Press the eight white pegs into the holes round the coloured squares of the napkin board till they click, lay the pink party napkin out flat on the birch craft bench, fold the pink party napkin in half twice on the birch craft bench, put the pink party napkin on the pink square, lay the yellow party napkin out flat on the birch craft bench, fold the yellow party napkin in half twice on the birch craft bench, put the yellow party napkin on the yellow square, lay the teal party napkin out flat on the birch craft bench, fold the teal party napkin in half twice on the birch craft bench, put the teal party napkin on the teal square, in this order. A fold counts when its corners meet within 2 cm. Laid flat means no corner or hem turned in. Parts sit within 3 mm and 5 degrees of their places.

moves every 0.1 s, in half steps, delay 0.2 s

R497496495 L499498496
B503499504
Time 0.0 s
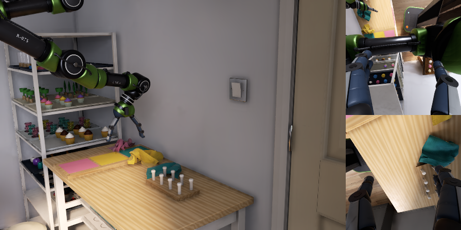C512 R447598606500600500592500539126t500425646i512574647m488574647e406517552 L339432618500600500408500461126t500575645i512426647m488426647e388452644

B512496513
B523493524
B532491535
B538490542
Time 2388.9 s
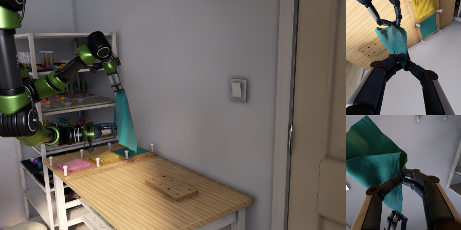C512 R431591615567500574426500567000t500494643i512506645m488505645e379556506 L442547612522592531492470595000t500505646i512497647m488495648e357545584

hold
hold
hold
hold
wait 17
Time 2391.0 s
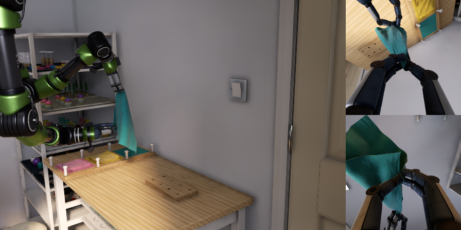C512 R431591615567500574426500567000t500494643i512505645m488505645e379556506 L442547612522592531492470595000t500505646i512497647m488495648e357545584

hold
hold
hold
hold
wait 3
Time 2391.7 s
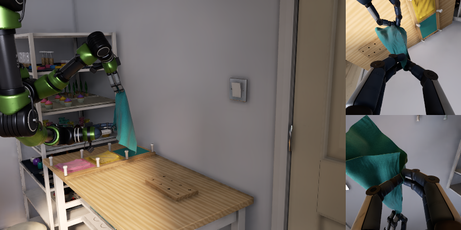C512 R431591615567500574426500567000t500494643i512505645m488505645e379556506 L442547612522592531492470595000t500505646i512497647m488495648e357545584

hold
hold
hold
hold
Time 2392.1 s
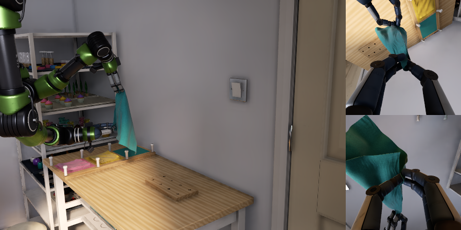C512 R431591615567500574426500567000t500494643i512505645m488505645e379556506 L442547612522592531492470595000t500505646i512497647m488495648e357545584

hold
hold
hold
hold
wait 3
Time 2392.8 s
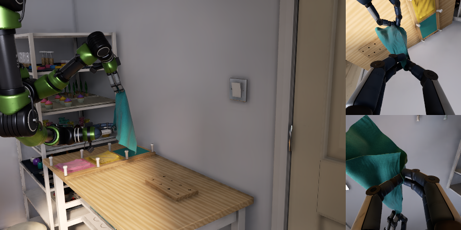C512 R431591615567500574426500567000t500494643i512505645m488505645e379556506 L442547612522592531492470595000t500505646i512497647m488495648e357545584

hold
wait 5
R496498499 L496500499499498494500
R494498499 L494502501498498487500
R493498496 L491506502498494479500
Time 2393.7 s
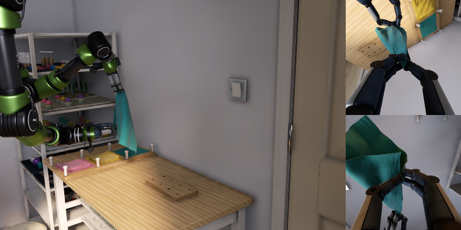C512 R431591615567500574426500567000t500494643i512505645m488505645e379556506 L442547612522592531492470595000t500505646i512497647m488495648e357545584

R489498496 L489508504497492473500
R489496496 L487510504496492467500
R487496495 L487510504495492464500
R489496496 L487510504495490464500
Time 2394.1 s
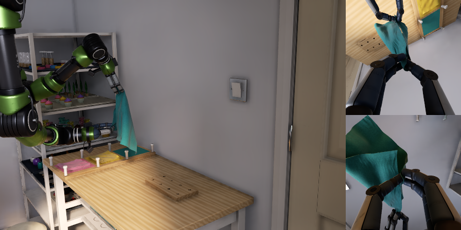C512 R430591614567500574426500567000t500494643i512505645m488505645e379556506 L442548612532589531485472595000t500505646i512497647m488495648e353547585

R488498498 L487508506495490464500
R488498498 L489508504494488466500
R490498498 L489506504492484468500
R493498496 L489506502489482471500
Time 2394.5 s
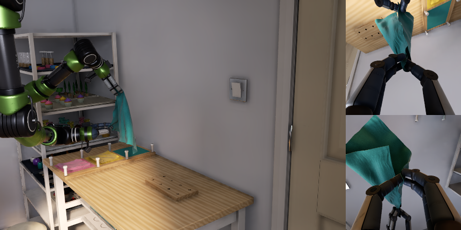C512 R429590614567500574426500567000t500494643i512505645m488505645e379556505 L440550613548582531475479595000t500505646i512496647m488495648e344551586

R494498499 L492504500487480473500
R494498499 L492506500485478475500
R494498499 L494504501485478475500
R492498498 L494504501485478475500
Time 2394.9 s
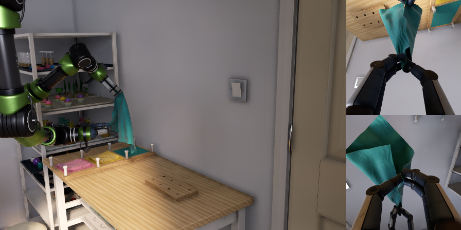C512 R428590614567500574426500567000t500494643i512505645m488505645e379556505 L439551613559575532462490592000t500505646i512496647m488495648e338553586

L492506500485478475500
R492498498 L494506501485478475500
R492498498 L494504501485478475500
L494504501485478475500
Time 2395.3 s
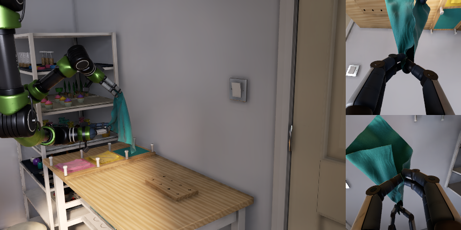C512 R427590614567500574426500567000t500494643i512505645m488505645e379556505 L439552614565568533450505587000t500505646i512496647m488495648e335553587

R495498497 L492504498485478475500
L494504499485478475500
R495498497 L494502499485478475500
R495500497 L494502499482478476500
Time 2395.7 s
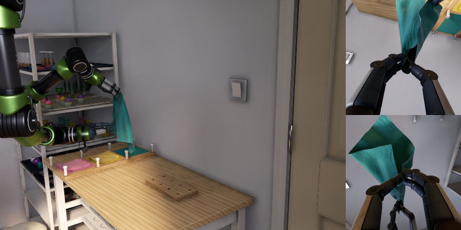C512 R426590613567500574426500567000t500494643i512505645m488505645e379556505 L438553614570561537441520578000t500505646i512496647m488496648e333554587

R495500497 L492502500480478476500
R495500497 L492502500478480477500
R495500497 L492502500478482479500
R493500496 L494502501475482481500
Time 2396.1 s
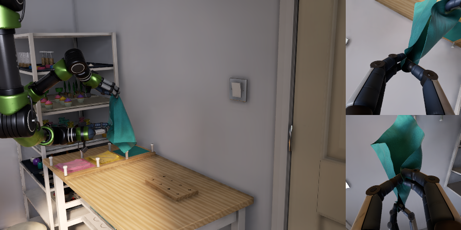C512 R425590613567500574426500567000t500494643i512505645m488505645e379556505 L437553614574555540436537568000t500505646i512496647m488496647e331554587

L494502501475482481500
R495500497 L494502499475482481500
R495500497 L496502499476482479500
R495498495 L496502499474482478500
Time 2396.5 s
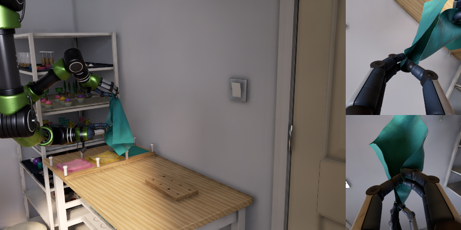C512 R425590613567500574426500567000t500494643i512505645m488505645e379556504 L437554615576551540435553554000t500505646i512496647m488496647e329555588

R495498495 L494502499474482478500
R495498495 L494502499475482481500
R495498495 L494502499475482481500
R495498495 L496500499475482481500
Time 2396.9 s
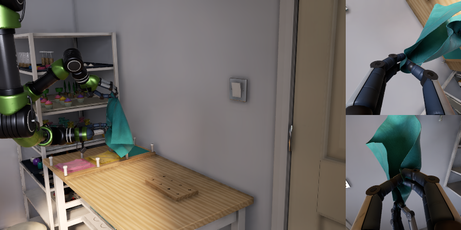C512 R424590612567500574426500567000t500494643i512505645m488505645e379556504 L436554615578548541438568539000t500505646i512496647m488496647e327555588

L496500499474482478500
R495498495 L496500499473482480500
R495498495 L494500501473482482500
R495498493500498500500 L494500501470484486500
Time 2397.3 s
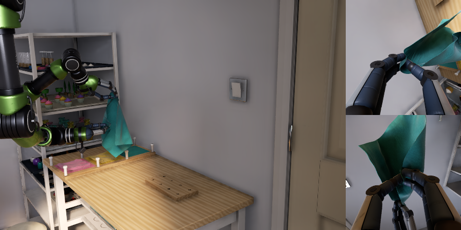C512 R424590612567500574426500567000t500494643i512505645m488505645e379556503 L436554615579545543443579521000t500505646i512496647m488497647e326555588

R497498493 L494498499470484488500
R498498491 L496498497470484488500
R496498491 L496498499470484488500
R496500491 L496500499468484488500
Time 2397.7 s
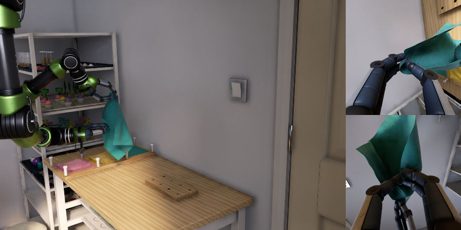C512 R423590611567500574426500567000t500494643i512505645m488505645e379556502 L435555615578545543449586502000t500505646i512496647m488497647e325555589

R496500491 L494500499468484488500
R496500491 L494498499468484488500
R496498491500498500500 L494498499470484488500
R496498491 L496498499469484490500
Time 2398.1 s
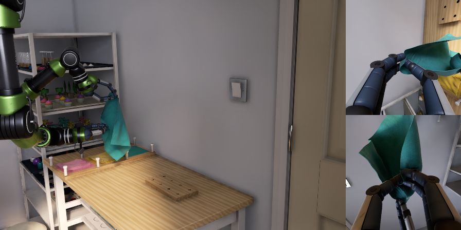C512 R423590609567500575425500567000t500494643i512505645m488505645e379556501 L435555615577548542456588481000t500505646i512496647m488497647e324555589

R496498491 L494498499469484490500
R496498491 L494498499467484489500
R496498489 L494498501467484489500
R496498489500498500500 L494498501469482490500
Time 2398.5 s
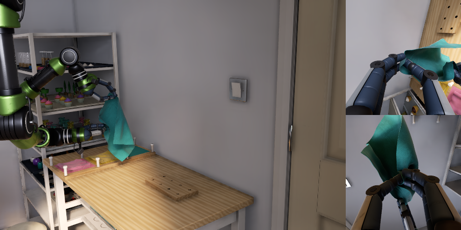C512 R422590608566500575425500566000t500494643i512505645m488505645e380556499 L434555615577550541464585462000t500505646i512496647m488497647e324555590

R498498487498498502500 L494498501469482494500
R499498485495498503500 L494498499468482496500
R499496485495498505500 L494496499468482496500
R499496485495498505500 L494496501468482496500
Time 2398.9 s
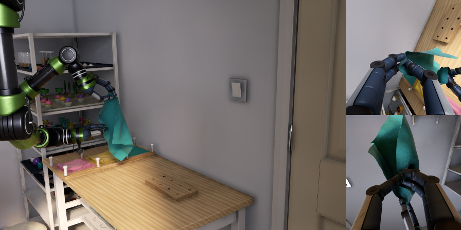C512 R422590606565501576424500565000t500494643i512505645m488505645e380556497 L433555615575554539474578443000t500505646i512496647m488497647e323555590

R501496486495498505500 L494498501468482496500
R500496488495498505500 L494498501468482496500
R500496488495498503500 L492498500468482498500
R498496487495498503500 L492498500468482498500
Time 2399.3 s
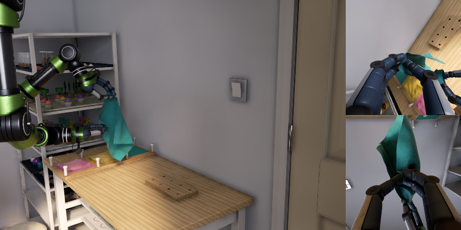C512 R422589604564506576424500565000t500494643i512505645m488505645e380556493 L432555615572559536482567428000t500505645i512496647m488497647e324555591

R499496485495498505500 L492498500468482498500
R499496485495498505500 L492498500468482496500
R499496485495500505500 L492496500468482496500
R500496488495500503500 L494498499472484497500
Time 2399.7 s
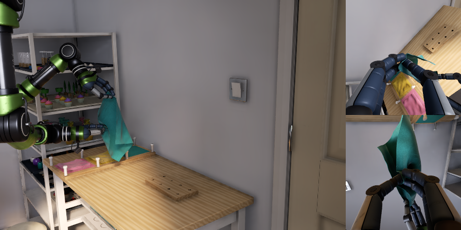C512 R422589602563510577423500564000t500494643i512505645m488505645e380555490 L431555616570564532492552415000t500504645i512496647m488497647e324555592

R500496490 L494498499478488498500
R499496494498498502500 L496498499484492499500
hold
hold
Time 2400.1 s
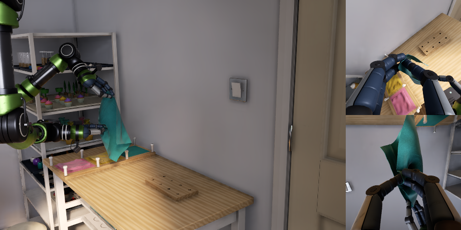C512 R422589601563513577423500563000t500494643i512505645m488505645e381555487 L430554615568568528500538408000t500504645i512496647m488497647e323555592

hold
hold
hold
hold
hold
